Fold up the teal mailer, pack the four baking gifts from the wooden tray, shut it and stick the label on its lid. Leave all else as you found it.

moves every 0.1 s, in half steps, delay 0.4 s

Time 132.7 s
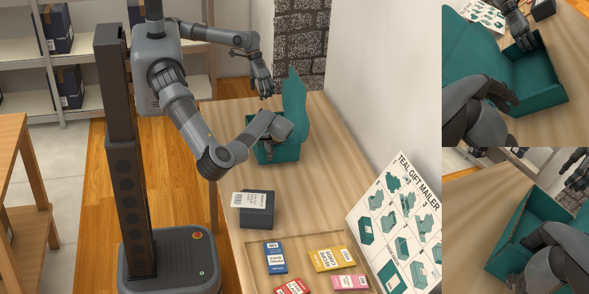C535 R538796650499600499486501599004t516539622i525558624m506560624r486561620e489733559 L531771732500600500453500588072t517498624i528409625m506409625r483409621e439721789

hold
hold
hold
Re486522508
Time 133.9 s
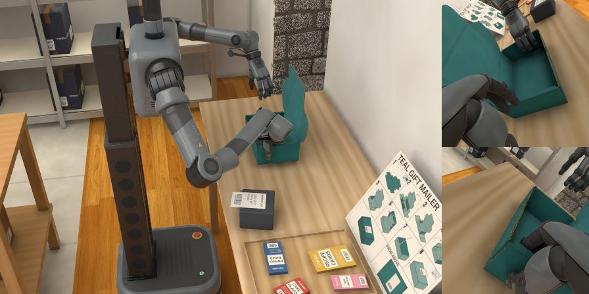C535 R537796650500600500486500599004t516539622i525559624m506559624r486561620e481745564 L530771732500600500453500588072t517498624i528409625m506409625r483409621e439721789

hold
hold
R502500500
R515500505t503515495i500488496m500491496r500499500 L502500500
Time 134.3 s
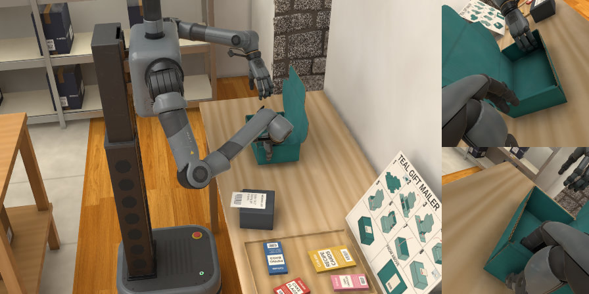C535 R537796650499600500486500599004t516539622i525559624m506559624r486561620e472757576 L530771732500600500453500588072t517498624i528409625m506409625r483409621e439721789

R529502508500498498500t502512496i500490496m500492496 L502500500
R533508510500496498500t502510497i500491497m500493497
R529512510500496500500t502510497i500492497m500494497
R517514505t502509497i500493497
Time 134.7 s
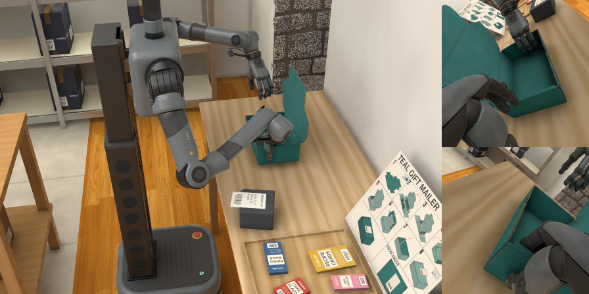C535 R537796650499600499486501599004t516539622i525558624m506559624r486561620e471759578 L530771732500600500453500588072t517498624i528409625m506409625r483409621e439721789

R504516501i500494498m500495498 L500500500
R498518500t502508497i500495498r499500500
R498522498m500496498
R500524498i500496499
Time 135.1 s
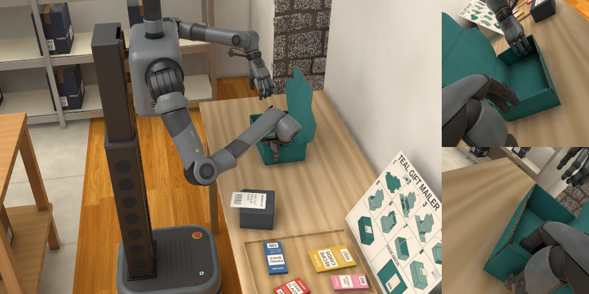C535 R544798652500600499484501599005t516537623i525558624m506559624r486561620e477758581 L531771732500600500453500588072t517498624i528409625m506409625r483409621e439721789

R500524498t501507498i500497499m500498499
R498518498t500502500i500499500m500499500
R498516498t499499500i500501500m500501500r500501500
R498514498t500498500i500501500m500502500r500502500
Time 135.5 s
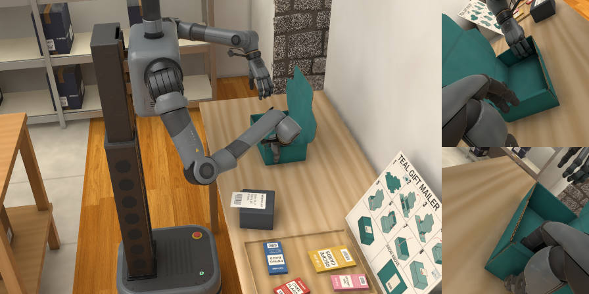C535 R544800652500600500484500599005t517536623i524557623m506558623r486560620e477758581 L530771732500600500453500588072t517498624i528409625m506409625r483409621e439721789

Rt500501500i500499500m500499500r500501500
R501496496502500500500t500500499i500501500m500500501r500501500
R503478494506500501500t500498500i500503500m500502500r500503500
R505444495512500500500t500491500i501509500m500508500r499506500
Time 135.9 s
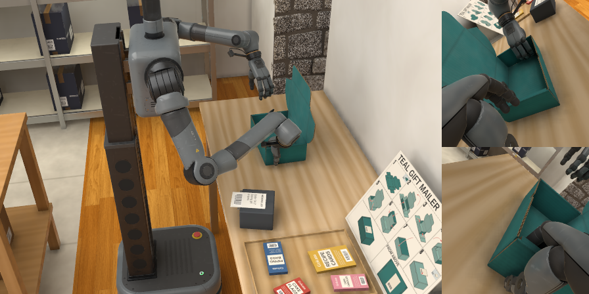C535 R544802652500600499484500599007t516535623i525558624m506559623r486561620e477758582 L530771732500600500453500588072t517498624i528409625m506409625r483409621e439721789

R507418493518502501500t500495501i500505501m500504501r500502501
R514418492524502505500t500493501i501507501m500507501r500505501e504496499
R520436490529500506500i500503501m500503501r500503500e505500505
R528464483533500506500t500496500i500504500m500504500r500504500
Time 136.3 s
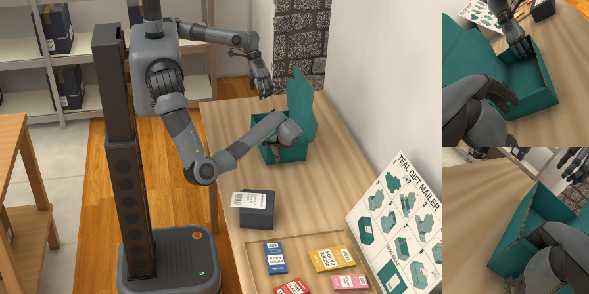C535 R545799652499600503484497599011t516533623i525560624m506561623r486564620e477758581 L531771732500600500453500588072t517498624i528409625m506409625r483409621e439721789

R531490475531500506500
R525510478524500505500
R515524485514500503500
R507530493506500501500
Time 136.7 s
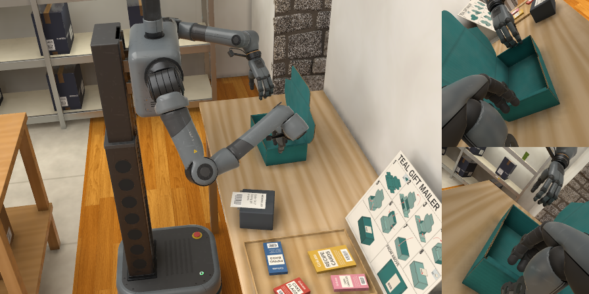C535 R548783651497598522485478596026t516525624i525568625m506568624r485569621e478757580 L530771732500600500453500588072t517498624i528409625m506409625r483409621e439721789

R502530498
R500534498
Rm500499502
R500512498m500498503
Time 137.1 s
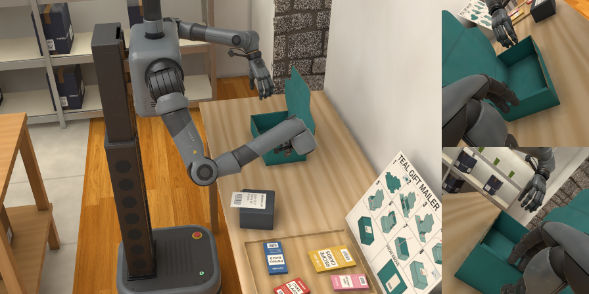C535 R552785647494593537485462591030t516524623i526570624m506570624r485570621e478758581 L530771732500600500453500588072t517498624i528409625m506409625r483409621e439721789

R500490498i500498500m500496503
R500470500
R500458502t501500500
R498468500m500500499
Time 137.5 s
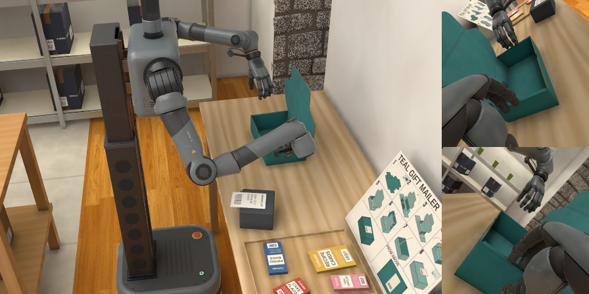C535 R552786647495592539485460591032t516524623i526571625m506573623r485570621e478758582 L530771732500600500453500588072t517498624i528409625m506409625r483409621e439721789

Rm500501499
hold
hold
R503500484500508502500
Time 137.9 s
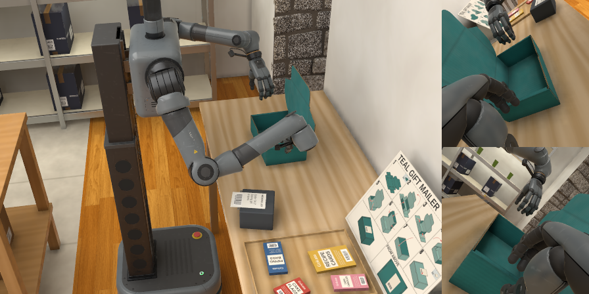C535 R553780647494593537486463592029t517524623i526570625m506569625r485570621e479757581 L531771732500600500453500588072t517498624i528409625m506409625r483409621e439721789

R504498466498516502500
R508498447493526503500
R513498433493532505500
R514498425493536507500
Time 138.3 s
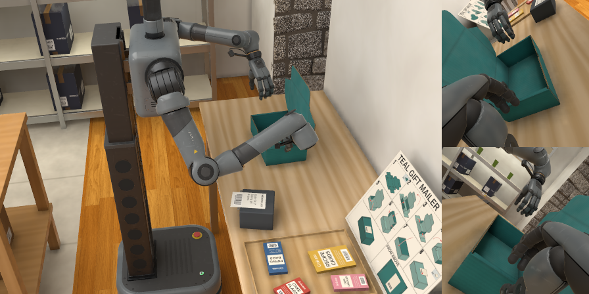C535 R553779647494593537486463592030t517524623i526570625m506570625r485570621e479757580 L531771732500600500453500588072t517498624i528409625m506409625r483409621e439721789

R514500425491536506500
R514498427491536506500
R514498425493536507500
R516498426493536505500
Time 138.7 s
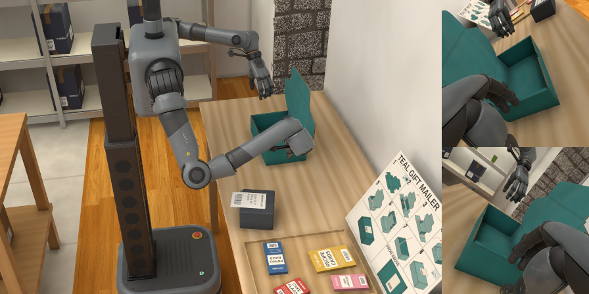C535 R555779635499594534507467594030t517524623i526570625m506570625r485570621e474757576 L530771732500600500453500588072t517498624i528409625m506409625r483409621e439721789

R516500426491536504500e474498489
R514498427491536506500e477498492
R514498427491536506500
R516498426491536506500
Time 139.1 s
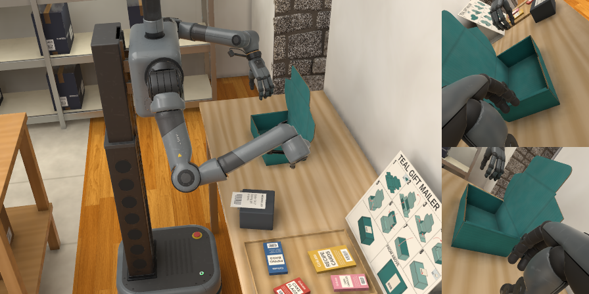C535 R558778618502596528534473590030t517524623i526570625m506570625r485570621e466755571 L530771732500600500453500588072t517498624i528409625m506409625r483409621e439721789

R514500425491536506500
R516498426491538504500
R516498428491536504500
R514498425491536506500
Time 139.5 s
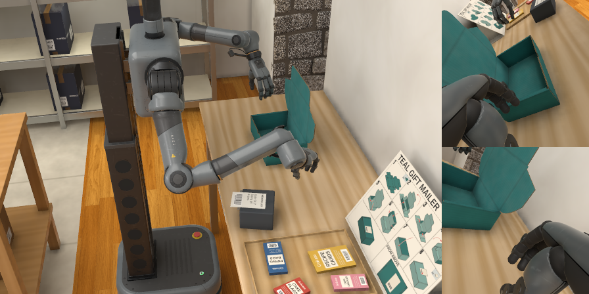C535 R562778602504598520558481579030t517524623i526570625m506570625r485570621e462755568 L531771732500600500453500588072t517498624i528409625m506409625r483409621e439721789

R514498427491536506500
R516498426491536504500
R516500428491536504500
R518498428491536504500
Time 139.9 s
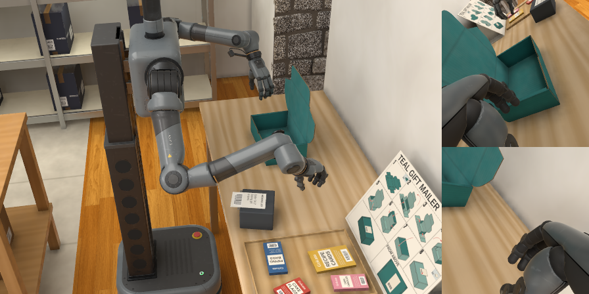C535 R565778585505599513578488561030t517524623i526570625m506570625r485570621e459753566 L530771732500600500453500588072t517498624i528409625m506409625r483409621e439721789

R516498428491536506500t500498500i500502500m500501500r500501500
R514500438493536505500
R512502449493534503500t500497500i500503500m500503500r500503500
R509504465495532503500t500497500i500503500m500503500r500503500
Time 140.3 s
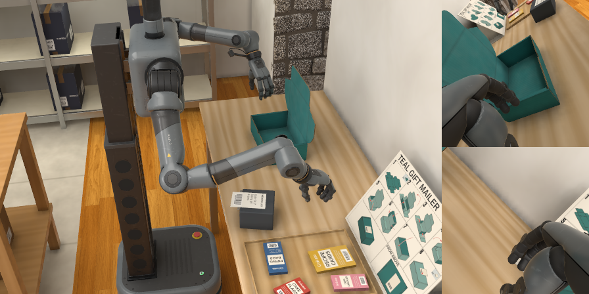C535 R569778569503600505592495538030t517524623i526570625m506570625r485570621e459752564 L531771732500600500453500588072t517498624i528409625m506409625r483409621e439721789

R506504477496530501500m500503500r500503500
R503506482496530501500t500496500i500504500m500504500r500504500
R503504482496528501500t500497500i500502500m500503500r500502500
R503504482498528502500t500495500i500505500m500505500r500505500
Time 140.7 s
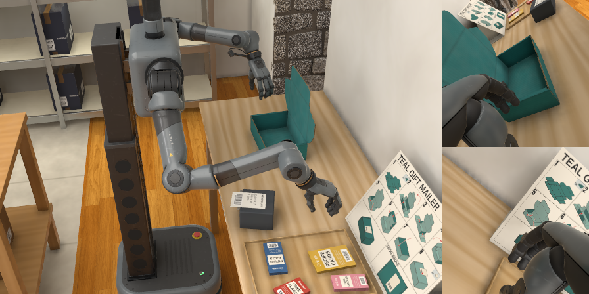C535 R571778556500600500599500512035t517521623i526572625m506572625r485572621e461751563 L531771732500600500453500588072t517498624i528409625m506409625r483409621e439721789

R503506482498530500500t500498500i500502500m500502500r500502500
R506506481496530499500t500495500i501505500m500505500r500505500
R506506481496528501500t500498500i500502500m500502500r500502500
R506506481498528502500t500494500i501506500m500506500r499506500
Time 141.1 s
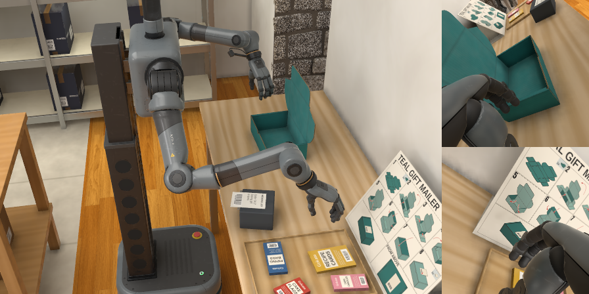C535 R572779552499600498600501490042t517517623i526576625m506576625r485576621e463752565 L530771732500600500453500588072t517498624i528409625m506409625r483409621e439721789

R504504480498530502500t500498500i500502500m500502500r500502500
R504504480498530502500t500493500i501506500m500506500r499506500
R505506483496530499500t500498500i500502500m500501500r500502500
R505506483496530501500t500493500i501506500m500506500r499506500
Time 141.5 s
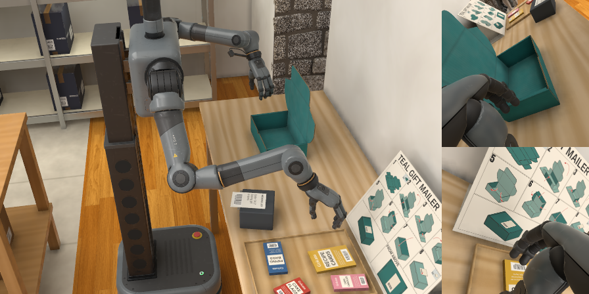C535 R573780547497600496595501468051t517513623i527580625m506581625r484581621e465754568 L531771732500600500453500588072t517498624i528409625m506409625r483409621e439721789

R506504481498528502500t500498500i500502500m500502500r500502500
R504504478498530502500t500493500i501506500m500507500r499506500
R504506480496530501500t500498500i500502500m500502500r500502500
R505506483496528501500t500493500i501507500m500507500r499507500
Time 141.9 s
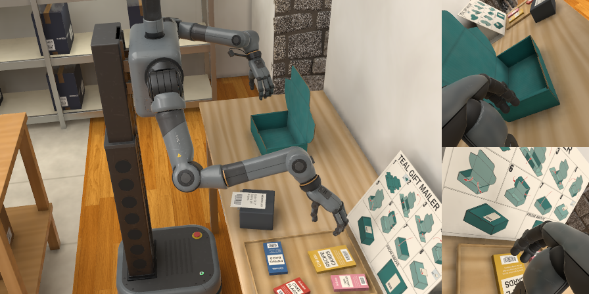C535 R574781543496600495585501448061t517508624i527585625m506585625r484586621e468755571 L531771732500600500453500588072t517498624i528409625m506409625r483409621e439721789

R505506483498528500500t500497500i500503500m500502500r500503500
R504504480498530500500t500494500i501506500m500506500r499506500
R504506480498530502500t500497500i500502500m500503500r500503500
R506506481496530501500t500494500i501506500m500506500r499506500
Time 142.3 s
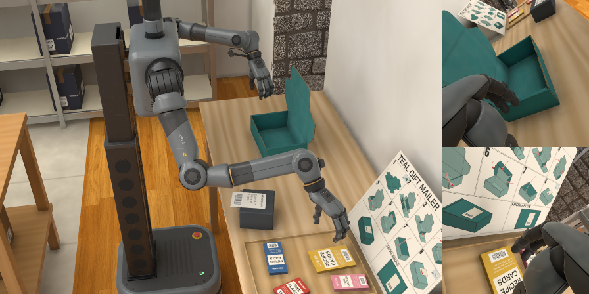C535 R575782539494600494571500430072t517503624i528591625m506591625r483591621e473755573 L531771732500600500453500588072t517498624i528409625m506409625r483409621e439721789

R506506481496530501500t500497500i500503500m500503500r500503500
R504504480498528502500t501495499i500505500m500506500r499506500
R504504480498528502500t501497500m500504500r500503500
R504504480498528500500t500495499i500505499m500506500r500505500
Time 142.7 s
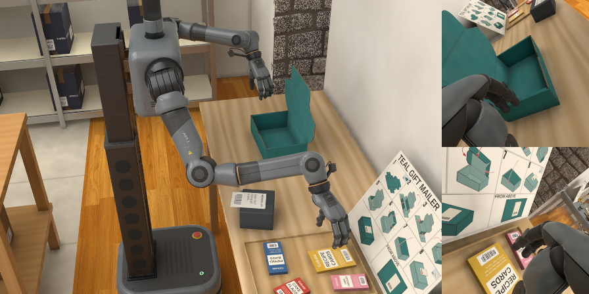C535 R576783535492600494554500416084t516496624i528597625m506597625r483597621e479754575 L530771732500600500453500588072t517498624i528409625m506409625r483409621e439721789

R505504483498528500500t500499500i500501500m500501500r500501500
R505504487498520502500t500497499i500502499m500503499r500503500
R502502492498512502500
Rm500502500
